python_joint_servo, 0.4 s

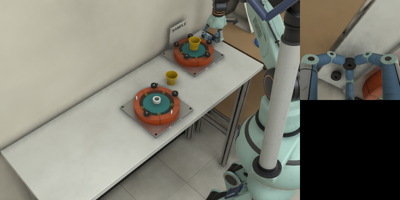R joints 41 53 72 6 50 -135, 455 -409 853, 0 0 -100, -1 100 0, 21, tips 0 -19 131, 16 8 131, -16 8 132. Torso joints 288. Base. Camera -186 945 1932, 42 -55 -72, -79 -61 1
arm.servo_j([0.710, 0.926, 1.251, 0.107, 0.873, -2.359])
arm.gripper.move(0.021)
arm.move_thumb(0.000, -0.019, 0.131)
arm.move_index(0.016, 0.008, 0.131)
arm.move_middle(-0.016, 0.008, 0.132)
torso.move(0.288)
base.move(0.000, 0.000, 0.000)

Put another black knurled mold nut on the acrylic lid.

arm.servo_j([0.705, 0.794, 1.364, 0.105, 0.890, -2.368])
arm.gripper.move(0.006)
arm.move_thumb(0.000, -0.017, 0.130)
arm.move_index(0.012, 0.007, 0.129)
arm.move_middle(-0.012, 0.006, 0.129)
